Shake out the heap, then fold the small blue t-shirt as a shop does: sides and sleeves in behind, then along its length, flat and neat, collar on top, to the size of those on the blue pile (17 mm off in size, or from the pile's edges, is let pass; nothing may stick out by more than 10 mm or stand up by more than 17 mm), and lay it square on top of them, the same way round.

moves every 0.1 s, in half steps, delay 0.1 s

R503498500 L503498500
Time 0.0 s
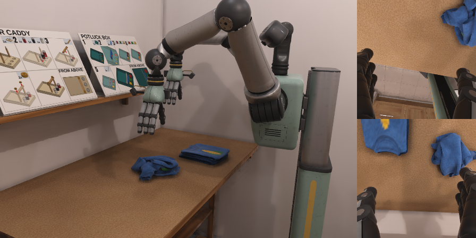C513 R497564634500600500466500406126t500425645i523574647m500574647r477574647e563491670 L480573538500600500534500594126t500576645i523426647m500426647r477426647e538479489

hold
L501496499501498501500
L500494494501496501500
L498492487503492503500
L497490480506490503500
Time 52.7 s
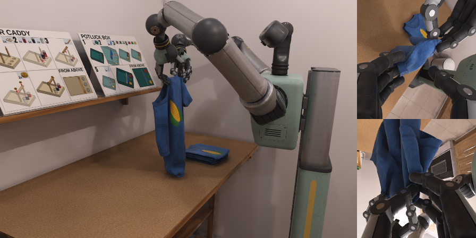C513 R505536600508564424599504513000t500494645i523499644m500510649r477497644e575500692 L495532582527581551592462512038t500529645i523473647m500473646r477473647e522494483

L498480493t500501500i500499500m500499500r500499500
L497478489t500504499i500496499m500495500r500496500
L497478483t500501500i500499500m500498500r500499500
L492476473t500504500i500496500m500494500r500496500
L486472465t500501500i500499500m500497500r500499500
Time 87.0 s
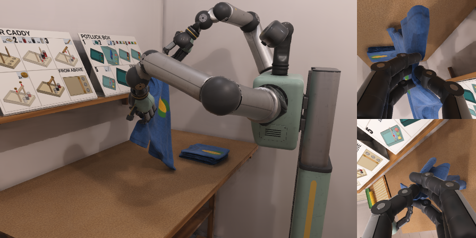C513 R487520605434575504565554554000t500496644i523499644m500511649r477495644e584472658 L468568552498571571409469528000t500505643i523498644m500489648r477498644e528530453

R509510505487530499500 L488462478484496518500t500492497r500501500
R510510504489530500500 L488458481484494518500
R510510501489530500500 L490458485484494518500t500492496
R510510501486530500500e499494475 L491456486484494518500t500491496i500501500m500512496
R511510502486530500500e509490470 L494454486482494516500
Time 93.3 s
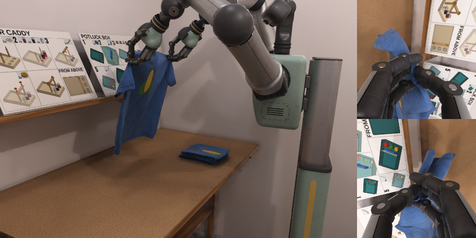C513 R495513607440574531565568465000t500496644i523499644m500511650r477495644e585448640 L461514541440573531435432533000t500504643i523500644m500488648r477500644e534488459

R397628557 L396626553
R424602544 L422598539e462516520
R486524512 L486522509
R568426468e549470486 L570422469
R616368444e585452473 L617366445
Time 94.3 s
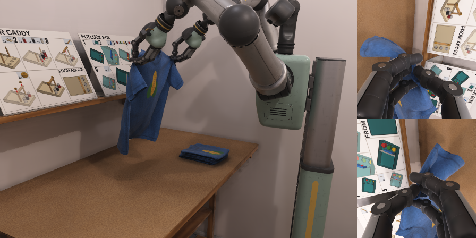C513 R496517606441574531566567465000t500496644i523499644m500511650r477495644e583449640 L462517540440574531434433534000t500504643i523500644m500488648r477500644e535490458

R531560488 L529558486
R531532491 L529530489
hold
R502502504
hold
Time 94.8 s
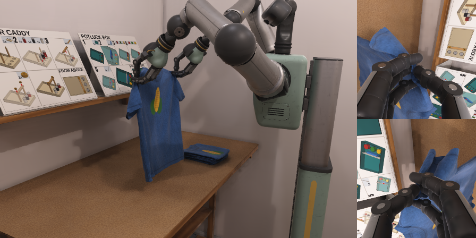C513 R499531604441574531566567466000t500496644i523499644m500511650r477495644e579451640 L464531538440574531434433533000t500504643i523500644m500488648r477500644e535499453

hold
hold
hold
R507496501 L507496501
R506496503 L506496503
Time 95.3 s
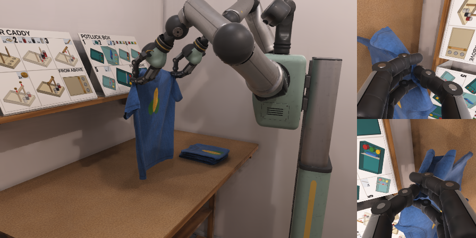C513 R498531605441575531566567465000t500496644i523499644m500511650r477495644e578451640 L464531538441574531434433534000t500504643i523500644m500488648r477500644e534499453

R506496503 L506496503
hold
L504498501
hold
hold
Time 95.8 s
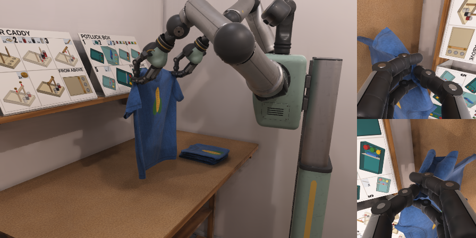C513 R499531605441575531566567465000t500496644i523499644m500511650r477495644e579451641 L464531538441574531434433534000t500504643i523500644m500488648r477500644e535499453

hold
hold
hold
hold
hold
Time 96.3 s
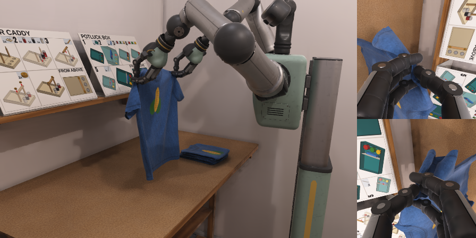C513 R499531605441575531566567465000t500496644i523499644m500511650r477495644e579451640 L464531538441574531434433534000t500504643i523500644m500488648r477500644e535499453

hold
hold
hold
hold
hold
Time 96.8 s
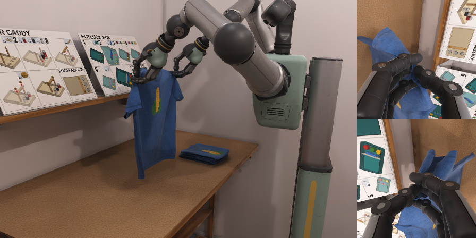C513 R499531605441575531566567465000t500496644i523499644m500511650r477495644e579451640 L464531538441574531434433534000t500504643i523500644m500488648r477500644e534499453

hold
hold
hold
hold
hold
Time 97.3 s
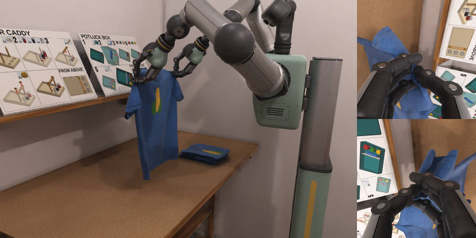C513 R499531605441575531566567465000t500496644i523499644m500511650r477495644e579451640 L464531538441574531434433534000t500504643i523500644m500488648r477500644e534499453

R443500532502500504500e479512502 L446496534502500504500
R380500563504500507500e455526507 L383494569503500508500
R339504584505500510500e437538509 L339500590505500510500
R337514589505500510500e431546506 L336510590506500511500
R400558560503500508500e438546508 L400556557505500510500
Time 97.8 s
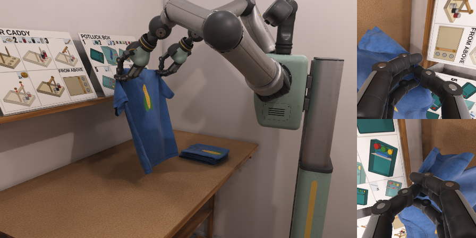C513 R477531615438571533563570467000t500496644i523499644m500511650r477495644e570456642 L443530550438571532437430532000t500504643i523500644m500488648r477500644e525490465

R477610519e444546507 L479610516503500506500
R531660485500498500500e435558499 L535666483500500500500
R557692468496498493500e425572490 L560704471497500492500
R567696467493500488500e427580484 L572702467494500486500e490592466
R573672469490500485500e431590501 L575670466492500485500
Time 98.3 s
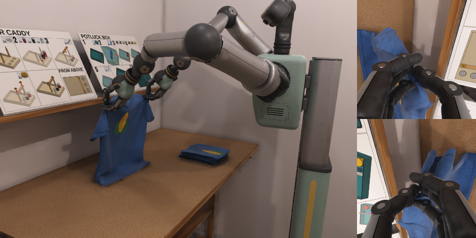C513 R469565620438571533563570467000t500496644i523498644m500511650r477495644e553470642 L435565554438571532436430532000t500504643i523500644m500488648r477500644e516501467

R574626471491500486500e448578509 L574624468493500488500e509568470
R567576472493500488500e469548498 L564576472494500489500e513554474
R553548476495500490500 L552548474495500490500e511544480
R532526483497500494500 L531524482497500494500
R514514494 L514512491
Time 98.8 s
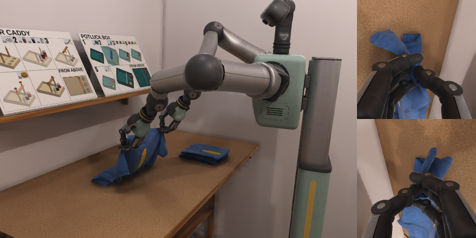C513 R486596612447580528571560462000t500496644i523498644m500511650r477495644e541486640 L452597546446580528429440536000t500504643i523500644m500488648r477500644e519518459

hold
hold
hold
hold
hold
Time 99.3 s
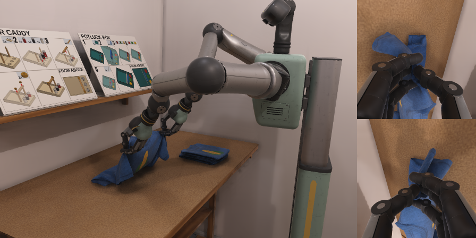C513 R488599611448581527572559462000t500496644i523498644m500511650r477495644e541487640 L454599545447581527428441537000t500504643i523500644m500488648r477500644e519519459

R501498499 L501498501
R500498500 L499500501
hold
hold
R501498501
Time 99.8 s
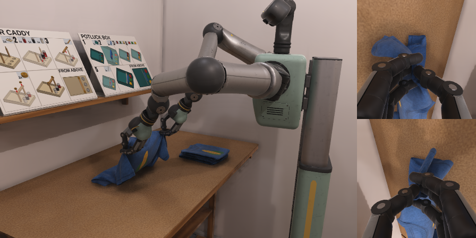C513 R488598611448581527572559462000t500496644i523498644m500511650r477495644e540487640 L453599545447581527428441537000t500504643i523500644m500488648r477500644e519519459

hold
hold
hold
hold
hold
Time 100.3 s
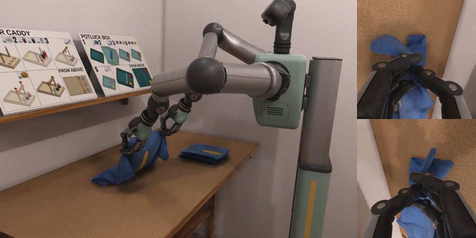C513 R487598611448581527572559462000t500496644i523498644m500511650r477495644e540487640 L453599545447581527428441537000t500504643i523500644m500488648r477500644e519519459

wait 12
R507480498 L504478498
R511458497 L507454496
R513438495501500501500 L511434497500500503500
R512424493 L514420497
R511416494500500503500e537452504 L514414497501500501500
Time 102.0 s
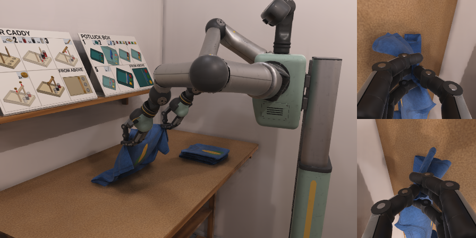C513 R489588609448581528571559463000t500496644i523498644m500511650r477495644e543482641 L455588544447580527429440536000t500504643i523500644m500488648r477500644e521518457

R511416494502500504500 L514416497501500501500e514476494
R514414494 L514414494500500503500
R515414492501500501500e547448494 L514414494500500503500
R514414494503500503500e558442485 L515416492501500501500
R515414492502500504500e553450490 L517416491502500504500
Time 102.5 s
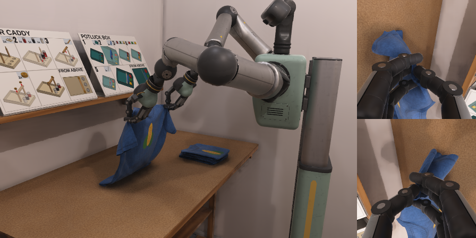C513 R492565607446579528570561463000t500496644i523498644m500511650r477495644e555468642 L458565542445579528430438536000t500504643i523500644m500488648r477500644e525513455

R520414494502500504500e548460498 L518416492502500504500
R521414495e545464501 L515414495502500504500
R520418497503500503500 L514416497502500504500
R517418497502500504500 L514418497502500504500e510472501
R515420495502500504500 L514422494e513468501
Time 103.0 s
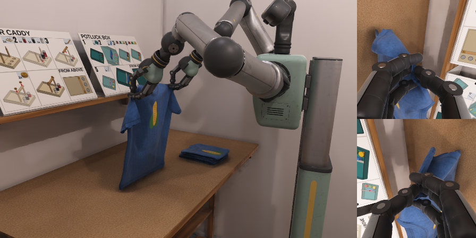C513 R496542605443576530568564465000t500496644i523498644m500511650r477495644e569456641 L462543540442576530433435535000t500504643i523500644m500488648r477500644e529507454

R514430494502502504500 L515428492500500503500e513472501
R513446495 L514444494500500503500
R508460497501500501500 L510458498501500501500
R504480501 L504478501
hold
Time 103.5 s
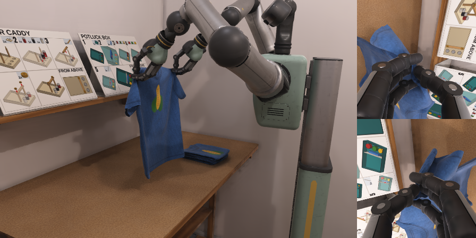C513 R499528604441575531566566465000t500496644i523498644m500511650r477495644e578451641 L464528538441574531434433534000t500504643i523500644m500488648r477500644e531501454

hold
hold
hold
hold
L504498501
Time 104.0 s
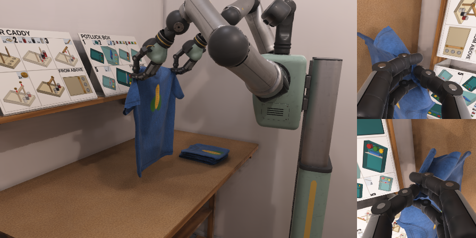C513 R499527604441575531566566465000t500496644i523498644m500511650r477495644e579451641 L464527538441574531434433534000t500504643i523500644m500488648r477500644e531501455

hold
R501498501
hold
R504498501
hold
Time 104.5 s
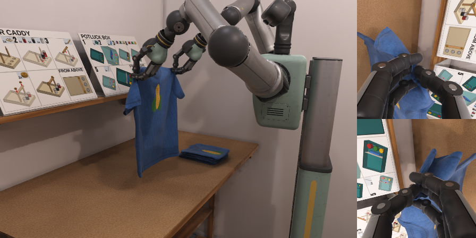C513 R498527604441575531566566465000t500496644i523498644m500511650r477495644e579451641 L464528538441574531434433534000t500504643i523500644m500488648r477500644e531501455

hold
R504498504
hold
hold
hold
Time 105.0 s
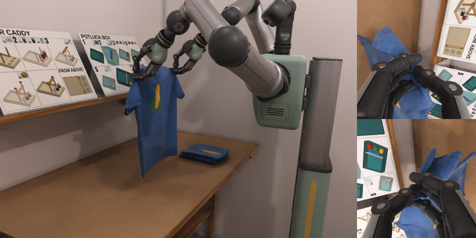C513 R499527605441575531566566465000t500496644i523498644m500511650r477495644e579451641 L464528538441574531434433534000t500504643i523500644m500488648r477500644e531501455

hold
hold
hold
hold
hold
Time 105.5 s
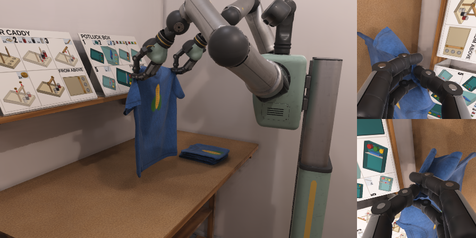C513 R499527604441575531566566465000t500496644i523498644m500511650r477495644e579451641 L464528538441574531434433534000t500504643i523500644m500488648r477500644e531501455

hold
R431500539503500506500 L432498540503500506500
R357500577506500511500e445532512 L357500580506500511500e437460567
R315506601505500513500e431542509 L311508605506500511500e421456596
R325506596505500513500e432546505 L319506602505500513500e423470600
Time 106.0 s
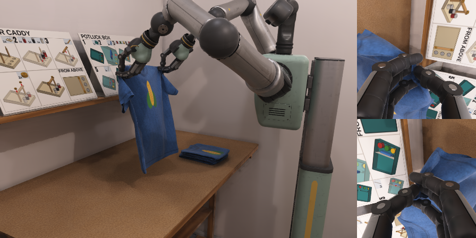C513 R479527614438571533563570467000t500496644i523498644m500511650r477495644e573454643 L444527549438571533437430532000t500504643i523500644m500488648r477500644e525496462

R393500561505500510500 L390500564503500511500e450488568
R472498521 L471496519e484502520
R513512495 L513508495e497514494
R518548490 L521544489503500503500e495526487
R535630486498500496500 L536626482498500496500e499554466
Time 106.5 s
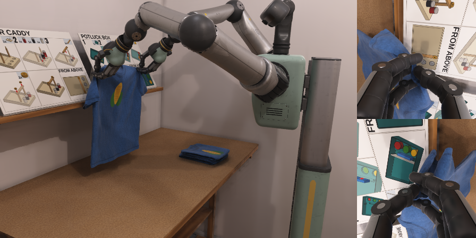C513 R460531624434567535559574469000t500496644i523498644m500511650r477495644e563461643 L425531560434567534441426531000t500504643i523500644m500488648r477500644e514493475

R560704477494500489500 L557696468495500490500e507578446
R584724463491500486500 L583718455494500486500e519586439
R602706450491500486500 L607702444492500485500e528584441
R618674441491498483500 L624670438491500483500e535574445
R616630444490500482500 L616628441490500482500e534554458
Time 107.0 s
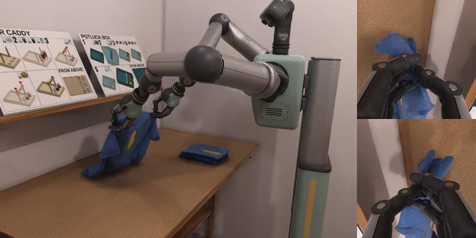C513 R480584615442576530567565465000t500496644i523498644m500511650r477495644e548476641 L445582548442576530433435534000t500504643i523500644m500488648r477500644e518512461

R598596454490500482500 L596598453490500482500e527542471
R568564468492500485500e469556504 L567566470492502485500e519532482
R533530485e478542515 L534532488e508516491
R511510497498500496500 L511510497e503506497
hold
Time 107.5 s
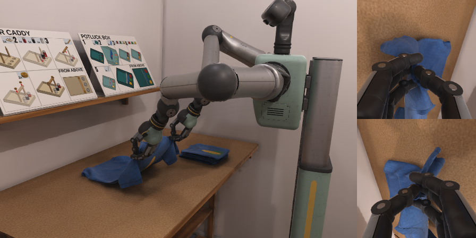C513 R499603605452584525574555461000t500496644i523498644m500511650r477495643e539490637 L464602539451583526426445538000t500504643i523500644m500488648r477500644e526523453

hold
hold
hold
R500498503
hold
